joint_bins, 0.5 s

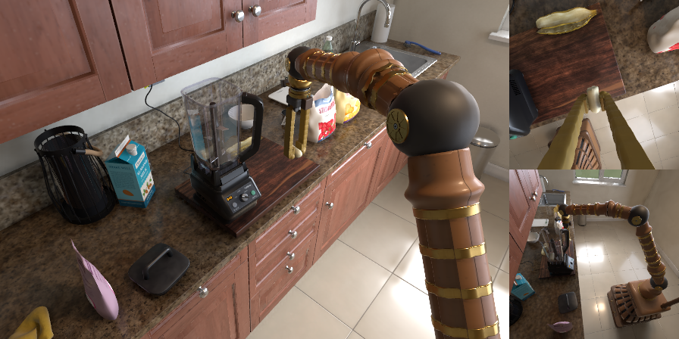R joints 33 35 73 0 72 -21, 840 -532 133, 0 0 -100, -20 -98 0, 27. Camera 277 285 860, 52 -56 -64, -74 -68 -1

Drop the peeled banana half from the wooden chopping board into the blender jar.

124 123 118 126 142 131 44
